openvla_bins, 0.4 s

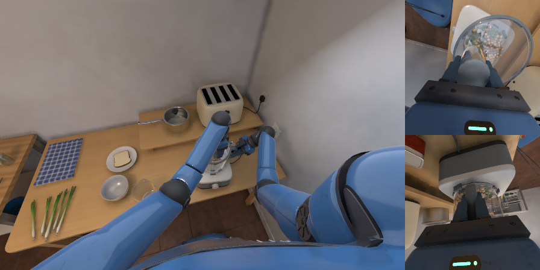R 177 104 921, -64 50 58, 7 79 -60, 19. L 72 79 798, 0 61 79, -36 -74 57, 53. Base. Camera 979, 0 -61 -79

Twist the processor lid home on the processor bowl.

128 128 128 128 128 128 1 124 129 127 128 141 144 117 128 128 128
